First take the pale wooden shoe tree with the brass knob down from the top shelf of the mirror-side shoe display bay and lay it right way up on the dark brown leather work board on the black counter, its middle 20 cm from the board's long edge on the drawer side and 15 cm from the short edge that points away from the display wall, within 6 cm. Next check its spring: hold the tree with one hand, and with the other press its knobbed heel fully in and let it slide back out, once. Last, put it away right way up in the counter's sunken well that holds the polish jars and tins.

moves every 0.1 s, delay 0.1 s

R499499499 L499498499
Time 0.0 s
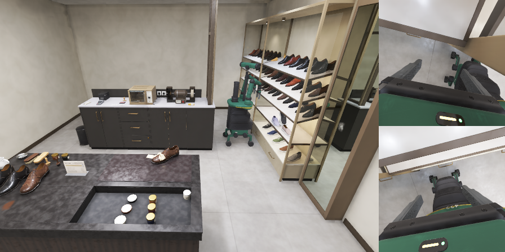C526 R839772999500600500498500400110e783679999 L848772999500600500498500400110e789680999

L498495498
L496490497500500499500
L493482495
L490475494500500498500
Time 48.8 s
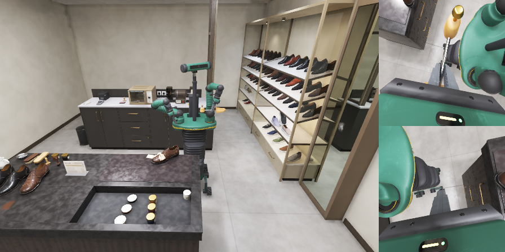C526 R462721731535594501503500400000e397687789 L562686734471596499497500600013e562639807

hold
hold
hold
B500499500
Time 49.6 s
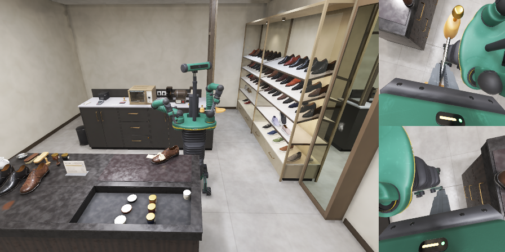C526 R460720731534594501503500400000e394687788 L560686733470595499497500600013e560639807

B509472499
B510467499
B511462498
B513458498
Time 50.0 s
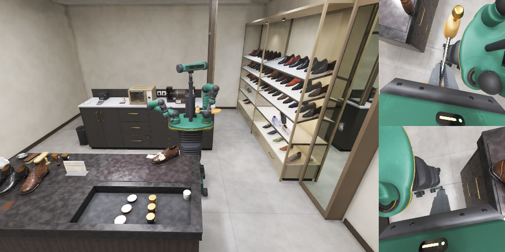C526 R443721725534594501502500400000e378687784 L544686727470595499497500600013e544640801

B514454498
B515450497
B516446497
B517442497
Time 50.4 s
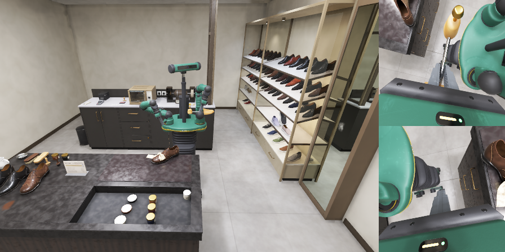C526 R421721719534594500501500400000e355687777 L521686720470595499498500600013e522639793

B518439497
B519437497
B520435497
B520433497
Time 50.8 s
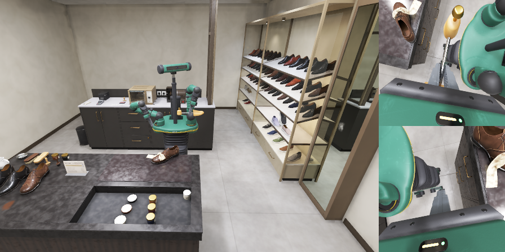C526 R395721712534594500500500400000e334687771 L496686712470595500499500600013e501639787

B520432497
B521432497
B521432496
B520432496
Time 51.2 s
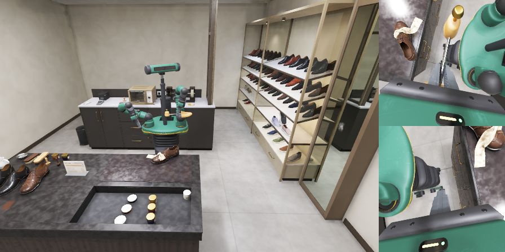C526 R364721703534594500500500400000e304687763 L464686702470595500500500600013e470639777

B520433497
B520435497
B519437497
B518439497
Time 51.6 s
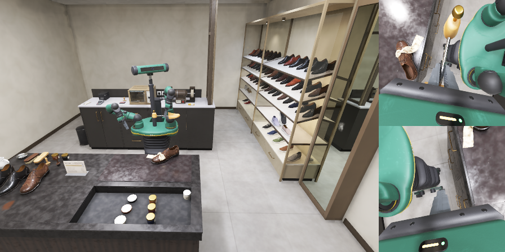C526 R332721694535594500498500400000e274687756 L433686692470596500501500600013e440639767

B517442497
B516445497
B516449498
B515453498
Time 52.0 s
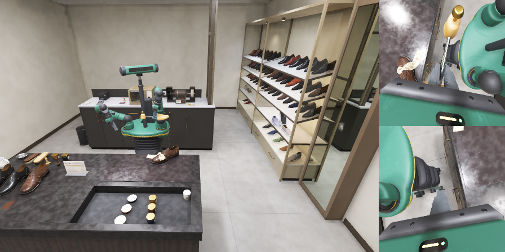C526 R303721687535594499498500400000e241687748 L403686684471596501502500600013e408639758

B513457498
B511462498
B510467498
B508472499
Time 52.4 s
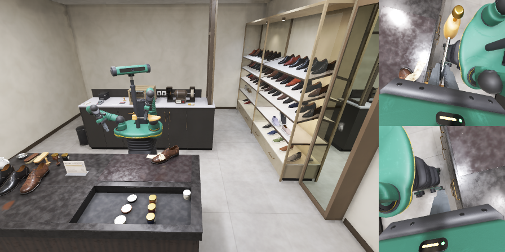C526 R287721683535594499497500400000e227687744 L387686679471596501503500600013e394639754

B507477499
B505483499
B503489499
B502494500
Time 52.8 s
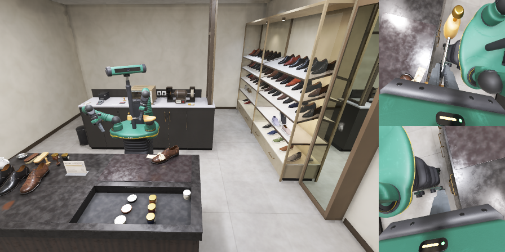C526 R277721680535594499497500400000e216687742 L377686677471596501503500600013e383639751

hold
hold
hold
hold
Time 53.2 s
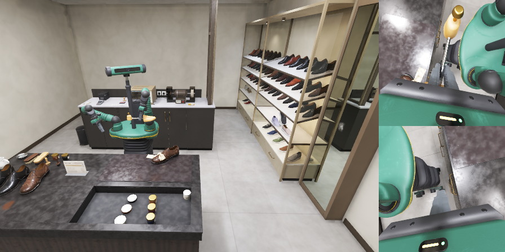C526 R277721680534594499497500400000e215687741 L377686677470595501503500600013e382639750

hold
hold
hold
hold
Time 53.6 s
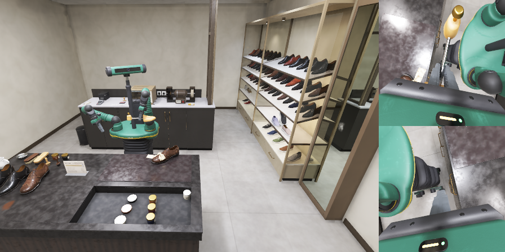C526 R276721680535594499497500400000e215687742 L377686677470596501503500600013e381639750

hold
R502499498 L499500497
R503501495 L495503491
R503503490 L492506485
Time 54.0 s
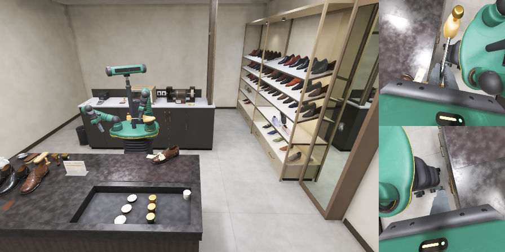C526 R277721680535594499497500400000e215687741 L376686675470596501503500600013e382639750

R504504486 L490509481
R505505484 L487512478
R507506482 L486514476
R507506481 L486516475
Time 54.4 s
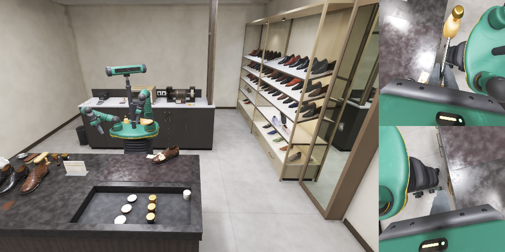C526 R278724673535594499497500400000e215686736 L371692666471596501503499600013e383639743

R507506481 L486516475
R507505481 L486516475
R507505482 L486515475
R507506481 L487516476
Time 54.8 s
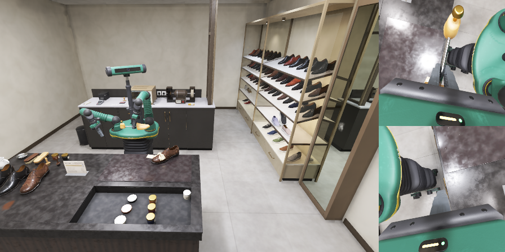C526 R281727664535594500497501400000e217685728 L364699655471596502503499600013e385639733

R507507481 L487516477
R507507481e504503481 L488518478500501500500
R507506481e505503481 L489519479
R507506481e506502482 L489520479
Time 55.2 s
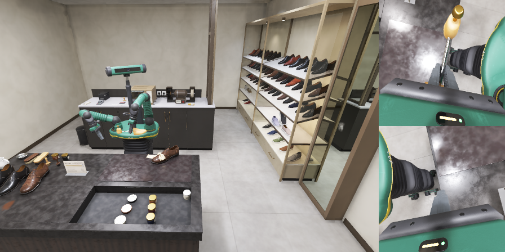C526 R283730655535594499497501400000e219686720 L358708644471596502504499600013e386641722

R507506482e506502483 L489520480
R507505482e507502482 L489520481
R506506481e507503482 L490520482
R506506481e507503483 L491521481
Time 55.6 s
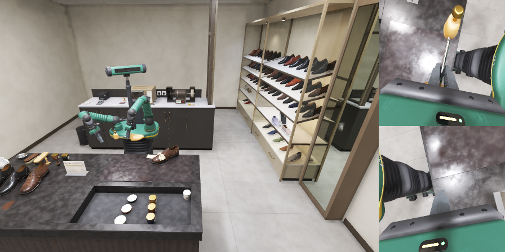C526 R286734647535594500497501400000e222687713 L352717635471596502504499600013e386644712

R507506481e508503483 L492522481
R507506482e508504483 L492522483
R507506482 L492523484
R507506482 L492522485
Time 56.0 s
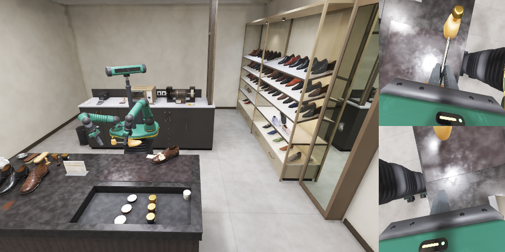C526 R288737638535594500497501400000e225688705 L348728627471596502504499600013e386649702

R507506482 L493523486
R506506482 L494523486
R506506482 L495524486
R507506481 L495525487
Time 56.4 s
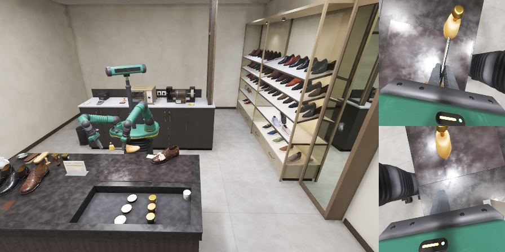C526 R291741629535594499497501400000e229689698 L345739620471596502504499600013e384654693

R507506481 L495526489
R506505481e512508483 L496528489
R506505482e513508483 L496528489
R507506482e514507484 L496529489
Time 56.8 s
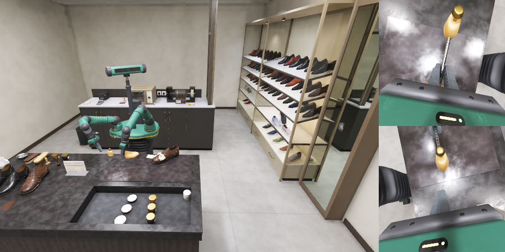C526 R293744620535594499497501400000e234692691 L342752614470596502504499600013e383661686

R507506482e515506484 L496528489
R507505483499500501500e515506485 L496526491
R506504486 L497522493
R504503489 L499517497
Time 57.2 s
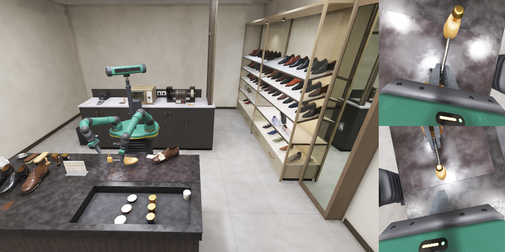C526 R296747612534594500497501400000e241694684 L340765609471596502504499600013e381669678

R502501493 L500510498
R502499498 L500504501500500500500
hold
hold
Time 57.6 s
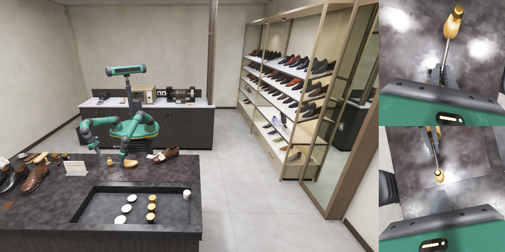C526 R297748609534594499497500400000e244695682 L339770608470595502504499600013e381673676

hold
R501498501
hold
hold
L500497500
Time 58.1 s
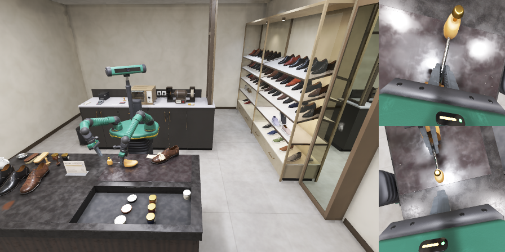C526 R297748609534594499497500400000e244695682 L339770608470595502504499600013e381673676

hold
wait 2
L501498502
L501500502
L501501502
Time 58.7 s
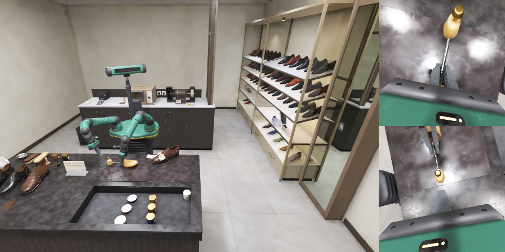C526 R297748609534594499497500400000e244695682 L339770608470595502504499600013e381673676

L501501502
L501500501
L502500501
L502500502
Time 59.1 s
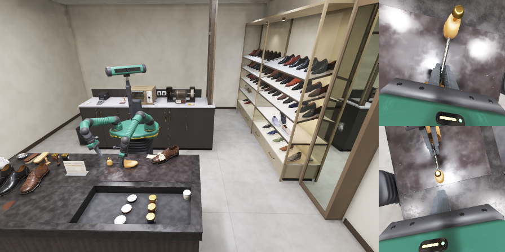C526 R297748609534594499497500400000e244695682 L339771608470595502504499600013e381673675

L501500502
L501500502
L501500502
L501500502
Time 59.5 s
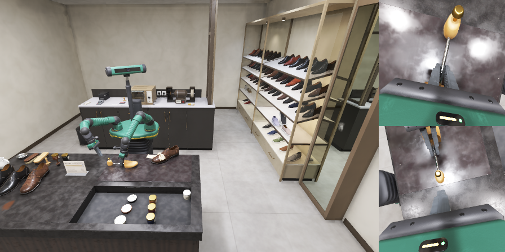C526 R297748609534594499497500400000e244695682 L339772608470595502504499600013e381674675

L501500502
L501500502
L501500501
L501501501
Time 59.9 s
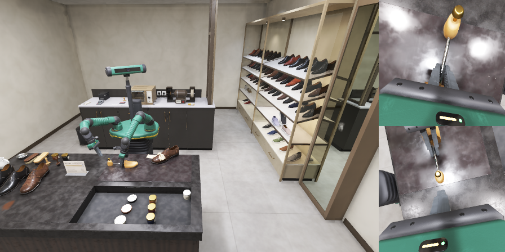C526 R297748609534594499497500400000e244695682 L339773608470596502504499600013e381674675

L501497501
hold
hold
hold
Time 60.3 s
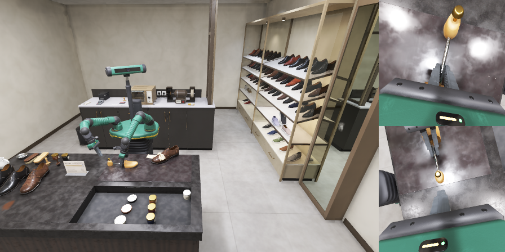C526 R297748609534594499497500400000e244695682 L339773608470595502504499600013e381674675

hold
hold
L501499501500500500540
L501499501500500500540
L501499502500500500540
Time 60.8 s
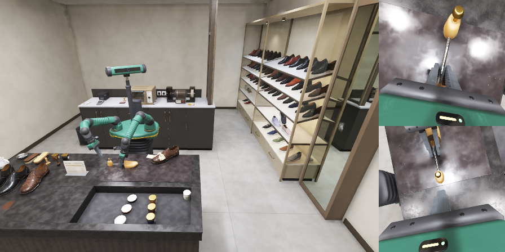C526 R297748609534594499497500400000e244695682 L339773608470595502504499600027e381674675

L501499502500500500536
hold
hold
hold
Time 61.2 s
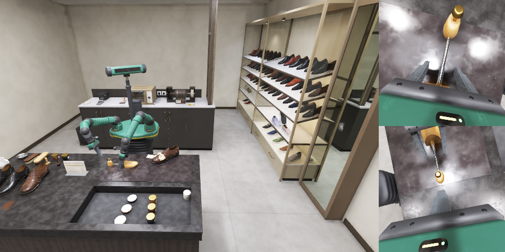C526 R297748609534594499497500400000e244695682 L339773608470595502504499600070e381674675

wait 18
R501501502
R502504502
R502507502
R502509502
R502512503
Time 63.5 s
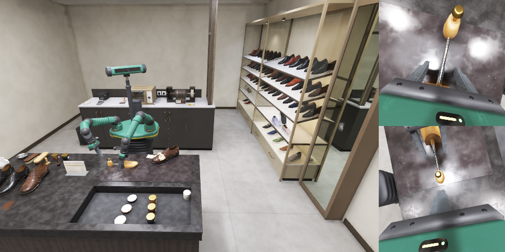C526 R297751610534594499497500400000e243696682 L339773608470595502504499600070e381674675

R503515503
R504516503
R505515502
R504515502
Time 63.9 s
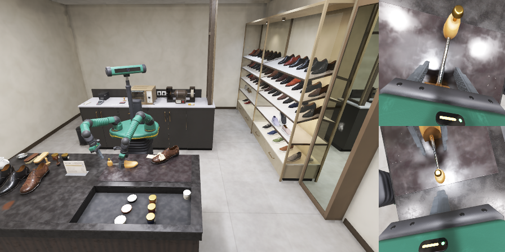C526 R298757610534594499497500400000e242698682 L339773608470595502504499600070e381674675

R504515502
R504514503e498512499
R504514502 L500499501499500500460
R504513501 L500499501499500500460
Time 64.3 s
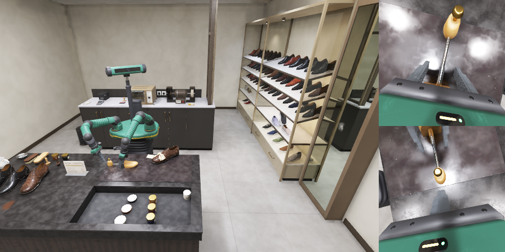C526 R300765611534594499497500400000e241703681 L339773608470595502504499600070e381674675

R504511502 L501498501500500501460
R503508502 L501498501500500501460
R502505501 L501498501500500500461
hold
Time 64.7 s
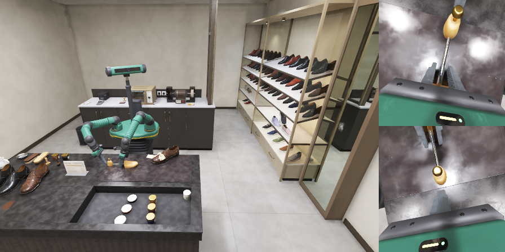C526 R301770611534594499497500400000e241705681 L339773608470595502504499600024e381674675

R500499501
hold
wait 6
R500498501
hold
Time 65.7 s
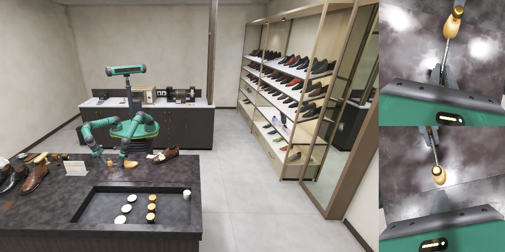C526 R301770611534594499497500400000e241705681 L339773608470595502504499600013e381674675

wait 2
R501499501
R502499500
R503499500
R504499500
